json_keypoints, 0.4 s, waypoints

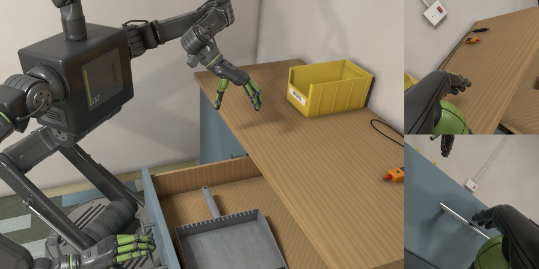R 397 -306 34, 57 56 -60, 42 43 80, 96, tips 15 -12 123, 21 106 124, 4 106 125, -13 107 122, -28 104 102. L 478 120 270, 15 -2 -99, -97 -21 -14, 96, tips 15 12 123, 21 -106 124, 4 -106 125, -13 -107 122, -28 -104 103. Camera 824 -786 814, -38 74 -55, 89 45 0
{"right": {"points": [328.6, -373.4, 105.8, 372.0, -330.7, -12.7, 421.1, -281.0, 79.9], "thumb": [15.0, -12.0, 123.1], "index": [21.1, 105.7, 124.2], "middle": [4.0, 106.2, 125.3], "ring": [-12.5, 106.7, 121.6], "little": [-28.1, 104.4, 102.2]}, "left": {"points": [459.8, 121.6, 388.7, 421.6, 107.5, 261.8, 533.9, 131.6, 278.3], "thumb": [14.9, 12.3, 122.9], "index": [21.1, -105.5, 124.1], "middle": [3.8, -106.0, 125.4], "ring": [-12.8, -106.8, 121.9], "little": [-28.2, -103.9, 102.5]}}

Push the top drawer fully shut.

{"right": {"points": [341.9, -357.6, 103.7, 385.1, -314.8, -14.9, 434.3, -265.2, 77.7], "thumb": [14.9, -11.9, 123.1], "index": [21.1, 105.6, 124.2], "middle": [3.9, 106.2, 125.3], "ring": [-12.6, 106.7, 121.6]}, "left": {"thumb": [15.1, 11.7, 122.7], "index": [21.2, -105.4, 124.4], "middle": [3.8, -106.2, 125.4], "ring": [-12.7, -105.9, 122.0], "little": [-27.9, -103.6, 102.8]}}
